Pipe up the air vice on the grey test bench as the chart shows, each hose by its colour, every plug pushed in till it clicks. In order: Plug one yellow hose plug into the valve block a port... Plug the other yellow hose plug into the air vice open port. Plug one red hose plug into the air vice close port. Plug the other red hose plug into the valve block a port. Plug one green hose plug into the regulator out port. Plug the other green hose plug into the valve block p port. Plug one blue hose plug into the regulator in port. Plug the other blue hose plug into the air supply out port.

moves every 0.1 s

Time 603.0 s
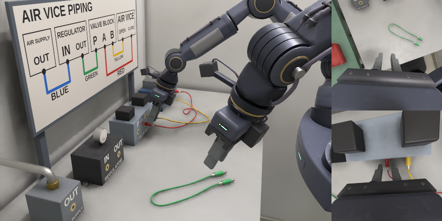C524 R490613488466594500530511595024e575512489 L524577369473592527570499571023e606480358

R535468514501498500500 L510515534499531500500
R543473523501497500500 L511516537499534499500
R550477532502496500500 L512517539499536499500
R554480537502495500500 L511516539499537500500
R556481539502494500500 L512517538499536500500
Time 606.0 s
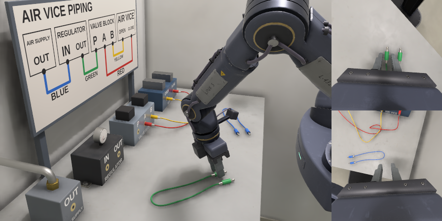C524 R584575551461592500501500600024e657480506 L539625426530595511536500407023e544512371

L501503500501501500477
L501501499
L501500499500500500500
hold
hold
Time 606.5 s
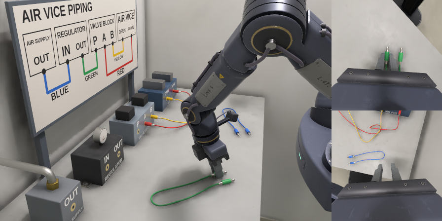C524 R584575551461592500501500600024e657480506 L539626426530595511536500407012e544513371

hold
L499494499
L498487500
L493475500
L488465501500499500500
L483462502500494500500
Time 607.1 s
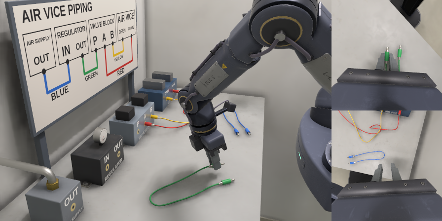C524 R584575551461592500501500600024e657480506 L536617426530595511536500407012e547508369

L480466503500488500500
L479478504500479500500
L478489504500470500500
L477498504500464500500
L476500504500462500500
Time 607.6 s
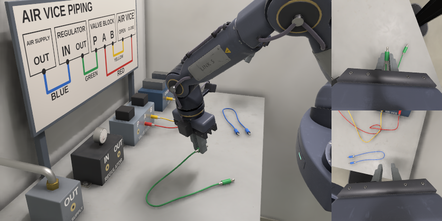C524 R584575551461592500501500600024e657480506 L525607429523595522571500430012e552504368

L477501504500462500500
L477501504500461500500
L476501503500461500500
L476501502500461500500
L476501502500461500500
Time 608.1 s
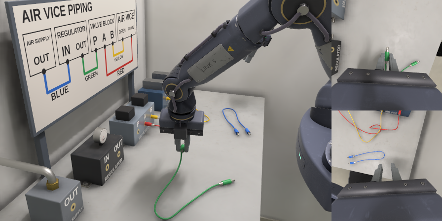C524 R584575551461592500501500600024e657480506 L512608431504595532600499492012e553501371

L477501502500461500500
L476501502500462500500
L476501501500461500500
L477501500500461500500
L477501500500460500500
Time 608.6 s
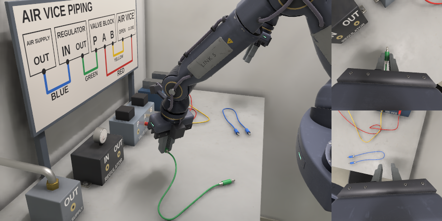C524 R584575551461592501501500600024e657480506 L500609431483595527582498557012e555498383

L477501500500462500500
L476502501500463500500
L476505501500469500500
R501499499 L475510503500476500500
L475515504500486500500
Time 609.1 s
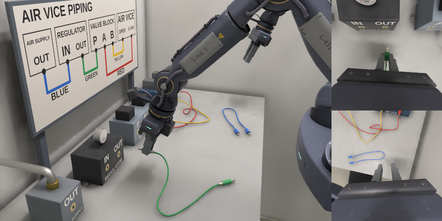C524 R584575551461592500501500600024e657480506 L487612433472595513536498593012e555501402

L476517506500493500500
L482514505
L489509503
L495503501
hold
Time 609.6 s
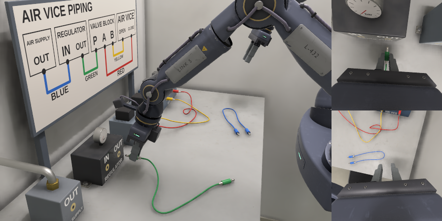C524 R584575551461592500501500600024e657480506 L478618435471595511530498595012e549509407

hold
hold
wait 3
L501499498
hold
hold
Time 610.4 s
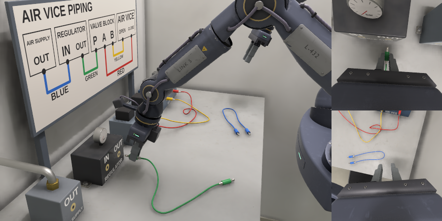C524 R584575551461592500501500600024e657480506 L478618435471595511531498595012e549509406

hold
L495499501
L490499503
L488499503
L490499502
L492499502500500501500
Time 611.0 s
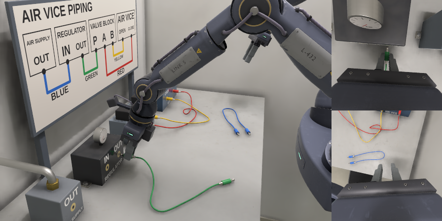C524 R584575551461592500501500600024e657480506 L474618436471595511531498595012e547511407

L491499502
L491499502
L488499503
L488499503501499502500
L487499503
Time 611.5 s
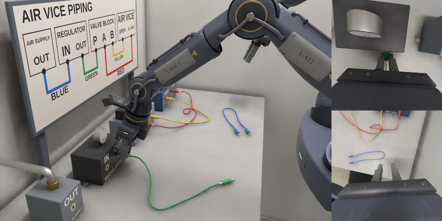C524 R584575551461592500501500600024e657480506 L471618437472595511530498595012e545514408

L487499503
L492499502
L496499500501500502500
L501499499
L502499499500500501500
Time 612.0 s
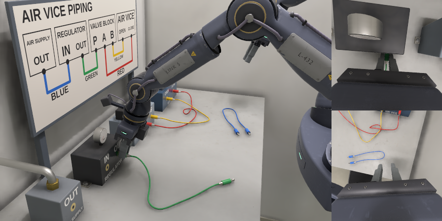C524 R584575551461592500501500600024e657480506 L470618437471595512530498595012e545514408

L502499499
hold
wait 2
L502499499500500500512
hold
hold
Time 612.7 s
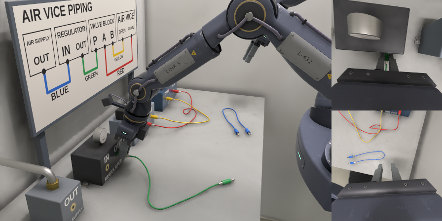C524 R584575551461592500501500600024e657480506 L470618437470595511530498595012e546514408

hold
hold
L500499499
hold
hold
hold
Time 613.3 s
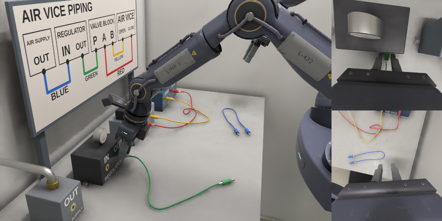C524 R584575551461592500501500600024e657480506 L471618437471595511530498595024e546514408

L504494498
L507487497500501500500
L513478496500503500500
L519474495500506500500
L525475493500515500500
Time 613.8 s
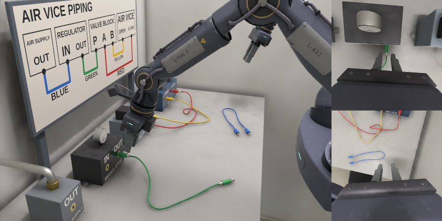C524 R584575551461592500501500600024e657480506 L476609435471595513536498593024e550507405

L530482492500524500500
L533491491500531500500
L534496492500534500500
L536499491500537500500
L537499491500538500500
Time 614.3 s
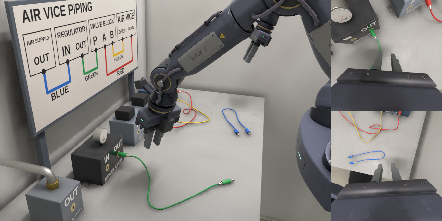C524 R584575551461592500501500600024e657480506 L494606431483595526582499558024e554499386

L538499491500539500500
L536499491501538500500e504500472
L537499490501538500500e504501475
L538499490500539500500
L538499490500538500500
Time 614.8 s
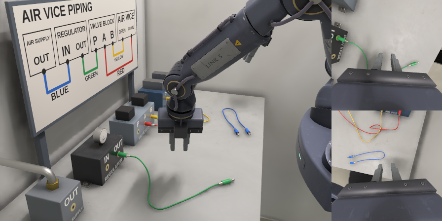C524 R584575551461592500501500600024e657480506 L513605427503595532600499493024e556498371

L537499489500537500500
L537499488500538500500
L537499488500538500500
L536499488500538500500
L535500488500537500500
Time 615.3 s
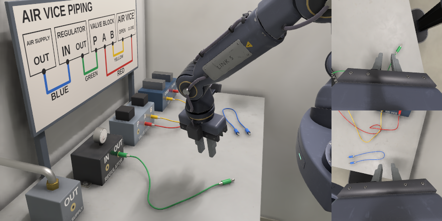C524 R584575551461592500501500600024e657480506 L531605421522595523573500432024e559498364

L533503489501535500500
L531507489501532499500
L523514492500523499500
L515521495500515500500
L507521498500507500500
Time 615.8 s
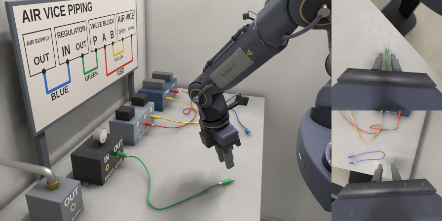C524 R584575551461592500501500600024e657480506 L543612417530595513538500407024e557500363

L503516498
L501508499
hold
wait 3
L500500500
hold
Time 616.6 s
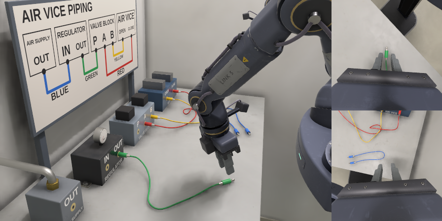C524 R584575551461592500501500600024e657480506 L543615417530594512538500407024e554503364

hold
hold
L501507500
L501516500
L500520500
L500519499
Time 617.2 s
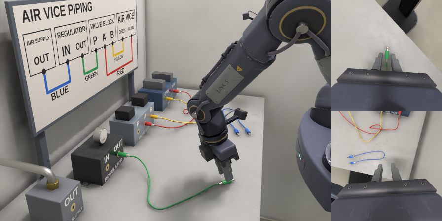C524 R584575551461592500501500600024e657480506 L543621417531594512537500407024e551506365

L501516499
L501512499
L501507500
L501504500500500501476
hold
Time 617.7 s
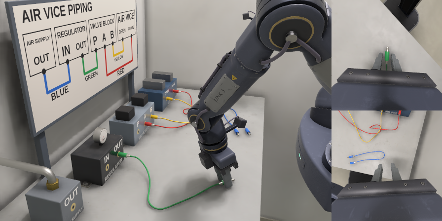C524 R584575551461592500501500600024e657480506 L543626417530595512538500407022e548509366

hold
L500499499
hold
hold
hold
L501494501
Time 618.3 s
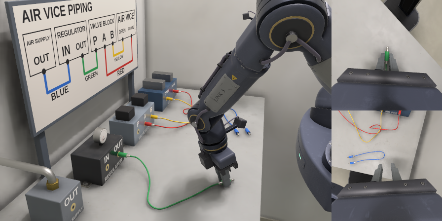C524 R584575551461592500501500600024e657480506 L543626417530595512538500407011e548509366

L500487502
L496475505
L493464509500499500500
L490460514500496499500
L487463518499490499500
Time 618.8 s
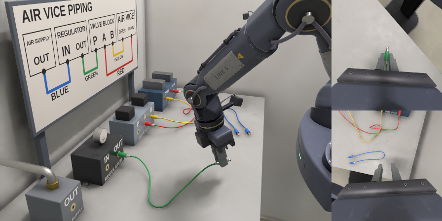C524 R584575551461592500501500600024e657480506 L539611421530595513541500409011e553503365

L483474522499480499500
L481486525499471499500
L481497525499465499500
L481501525499463499500
L480502526499461499500
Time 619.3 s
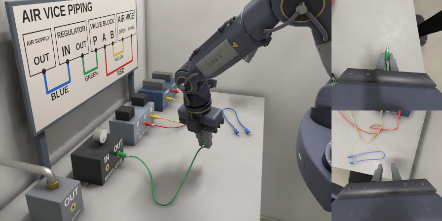C524 R584575551461592500501500600024e657480506 L529606434521594525583497445011e554501371

L480502525499461498500
L479502526499460498500
L479502525500461499500
L479501524500461499500
L479501524500461498500
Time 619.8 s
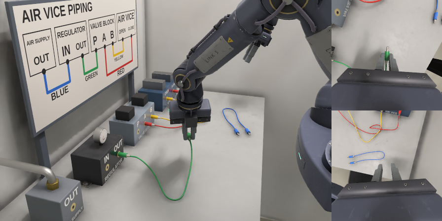C524 R584575551461592501501500600024e657480506 L518607448503594533599493512012e554499382

L480502524500461498500
L479502523501462499500
L479502523501461499500
L479501523501461498500
L480502522501461498500
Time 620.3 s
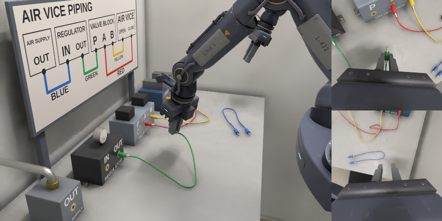C524 R584575551461592501501500600024e657480506 L507609460484594529568489572012e557499402

L479503522502461499500
L477506519502468500500
L476510516501476500500
L475516513500485500500
L476517509
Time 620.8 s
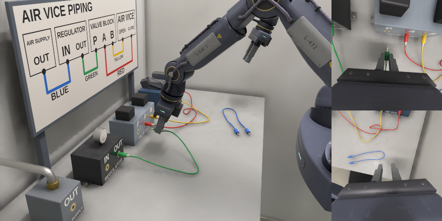C524 R584575551461592500501500600024e657480506 L495614469474594521531488594012e559506423

L482514505501498500500
L488509502
hold
hold
hold
L500499499
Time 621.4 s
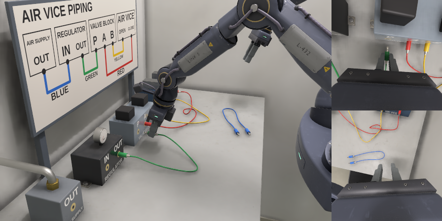C524 R584575551461592500501500600024e657480506 L490618471473594521530487595012e555512424

L499499499
L495499500
L490499501
L489499502
L490499503
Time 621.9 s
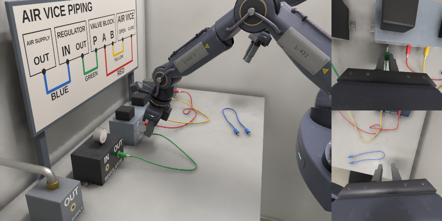C524 R584575551461592500501500600024e657480506 L487618471474594521530487595012e554514425

L492499502500500501500
L491499502
L491499502
L489498503
L488498503501500502500
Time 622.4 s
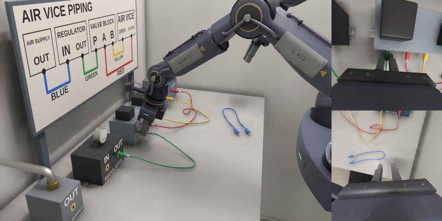C524 R584575551461592500501500600024e657480506 L483618473474594520530488595012e552517426

L487498504
hold
hold
L497498500501500502500
L501499499501500501500e504496502
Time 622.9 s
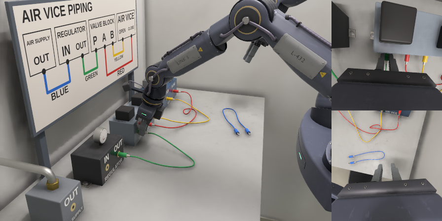C524 R584575551461592500501500600024e657480506 L482618473474594521530488595011e551519426

L502499499
L502499499
hold
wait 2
L502499499500500500512
hold
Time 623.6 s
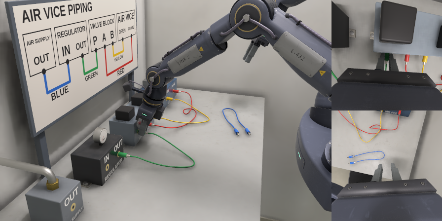C524 R584575551461592500501500600024e657480506 L482618473473594521530487595011e552517426

hold
hold
hold
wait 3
L500499498
hold
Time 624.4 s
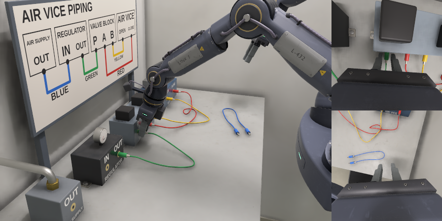C524 R584575551461592500501500600024e657480506 L482618473473594521530487595023e552517426

hold
hold
L504493498
L507487497
L514477497500498500500
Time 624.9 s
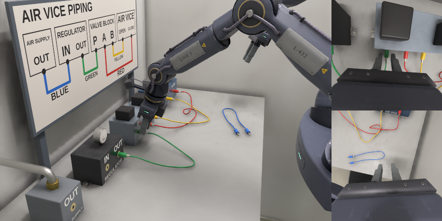C524 R584575551461592500501500600024e657480506 L484614472473594521529487595023e554515426

L522473497499493500500
L533475501499484500500
L541484505498476500500
L548491510498468500500
L551496511497463500500
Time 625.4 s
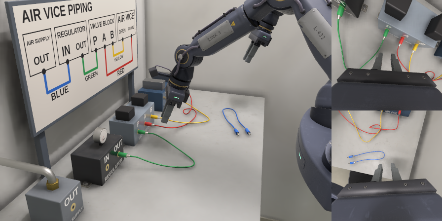C524 R584575551461592500501500600024e657480506 L503606475468594508492489599023e573504435

L555499512497460499500
L555499512497460499500
L552499511498462499500
L553499512498462499500
L554500513498461498500
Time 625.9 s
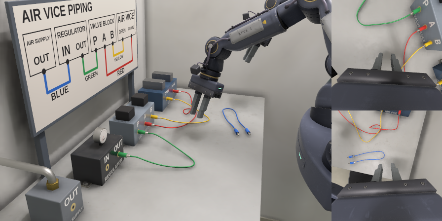C524 R584575551461592500501500600024e657480506 L530605481474595482430494571023e601510453

L556500513498461498500
L556499513499462497500
L556500514499461497500
L554502514499463497500
L547507512500467498500
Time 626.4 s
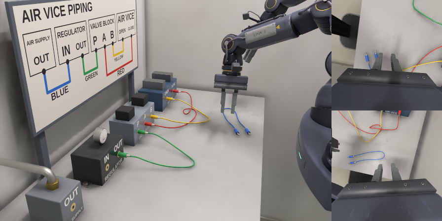C524 R584575551461592500501500600024e657480506 L558606489495595469401498513023e614518459

L535514509500476498500
L523521505500485498500e505516508
L511521502500492499500
L503515499
L501508499
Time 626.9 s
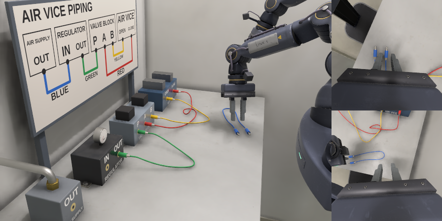C524 R584575551461592500501500600024e657480506 L566615491502595468400500492023e617524462

L500502499
L500500499
hold
L500501498
L501507499
L501515499
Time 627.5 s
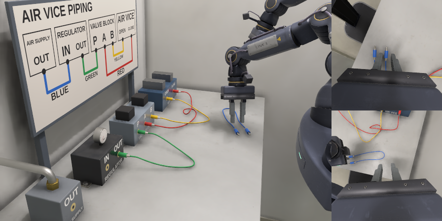C524 R584575551461592500501500600024e657480506 L566617491502595468400500492023e616525462

L501519499
L501519499
L501516500501499500500
L501512500
L500506499
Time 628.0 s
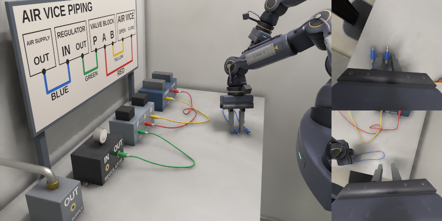C524 R584575551461592500501500600024e657480506 L566626491503595469400500492023e615530464

L500503498500500500476
hold
L501500499
hold
hold
L500500499
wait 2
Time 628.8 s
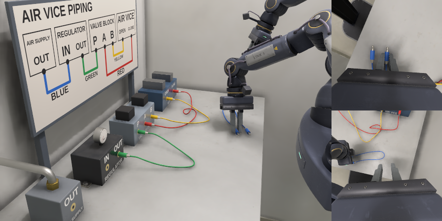C524 R584575551461592500501500600024e657480506 L566626491503595469400500492011e615531464

L500495498
L499487497
L496472495
L493460492
L489453488500502500500
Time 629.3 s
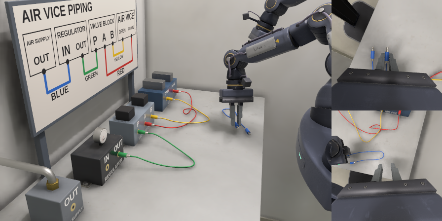C524 R584575551461592500501500600024e657480506 L565616490503595469400500491011e615524462

L485454483500504500500e500475487
L477463476500511500500
L470478470499518500500
L461491462499525500500
L456500457500530500500
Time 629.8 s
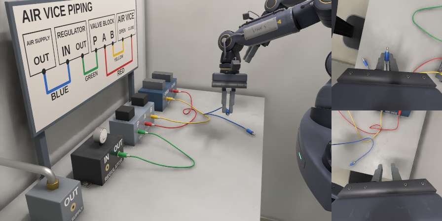C524 R584575551461592500501500600024e657480506 L551601477496595469401501516011e612512455

L454505456500533500500
L455505457500533500500
L455505458499532500500
L455505457500532500500
L455505457500533500500
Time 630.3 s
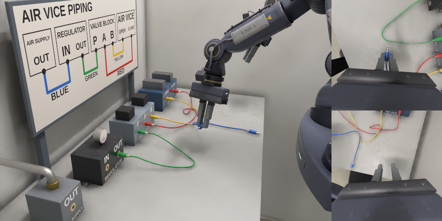C524 R584575551461592500501500600024e657480506 L528604455480595476425502567011e598503446

L455505457500534500500
L455505457499534500500
L455505458499533500500
L456505459500532500500
L456505458500533500500
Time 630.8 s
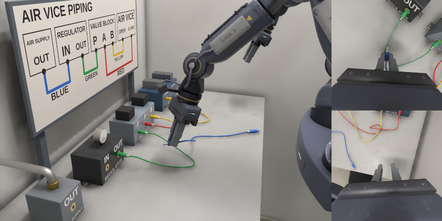C524 R584575551461592500501500600024e657480506 L504607434471595490476503597011e575496426

L457504459500533500500
L457505460500532501500
L459508467500527501500
L462511476500521501500
L467515490500512500500
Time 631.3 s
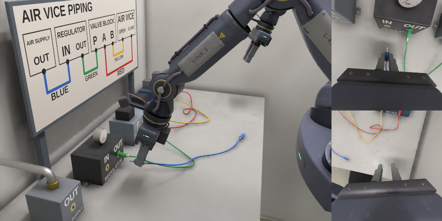C524 R584575551461592500501500600024e657480506 L482611417469595505526503597011e554500399

L472518499500505500500
L481515504
L489509503500501501500
L496503502
hold
